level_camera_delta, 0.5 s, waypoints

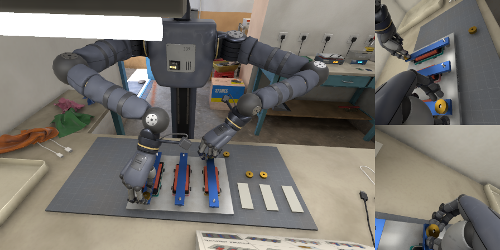R -114 470 289, 0 100 -1, -45 -1 -89, 15, tips 16 30 124, 26 61 126, 6 59 125, -10 43 56, -22 41 51. L 97 469 455, 0 100 0, 93 0 38, 34, tips 15 -22 124, 24 -70 126, 6 -71 125, -10 -40 66, -21 -39 59. Base. Camera 533, 1 60 80, 100 -2 0

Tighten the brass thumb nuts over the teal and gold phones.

R503487498500499500520t499490500i499510499m497513500r500499503l500499502 L500500499500510500485t500493500i500509499m500508500r500500499l500500499 B500500500
